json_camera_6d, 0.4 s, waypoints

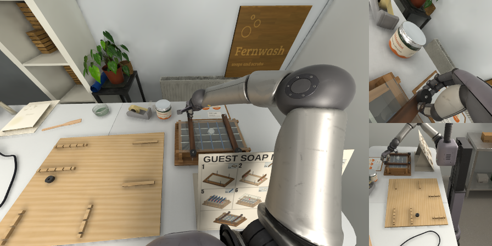R 29 -43 649, 0 66 75, -22 -73 64, 19, tips 11 24 104, 20 55 106, 5 55 105, -8 34 54. Base. Head -6 49. Camera 561, 0 -66 -75
{"arm": {"position": [0.029, -0.043, 0.649], "rotation": [-0.975, 0.171, -0.144, -0.224, -0.732, 0.644], "gripper": 0.019, "thumb": [0.011, 0.024, 0.104], "index": [0.020, 0.055, 0.106], "middle": [0.005, 0.055, 0.105], "ring": [-0.008, 0.034, 0.054]}, "base": [0.000, 0.000, 0.000], "head": [-0.098, 0.850]}

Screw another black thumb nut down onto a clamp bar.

{"arm": {"position": [0.028, -0.044, 0.648], "rotation": [-0.774, -0.475, 0.419, 0.634, -0.584, 0.508], "gripper": 0.003, "thumb": [0.017, 0.051, 0.092], "index": [0.018, 0.038, 0.100], "middle": [0.004, 0.042, 0.099], "ring": [-0.008, 0.034, 0.050]}, "base": [0.000, 0.000, 0.000], "head": [-0.098, 0.849]}
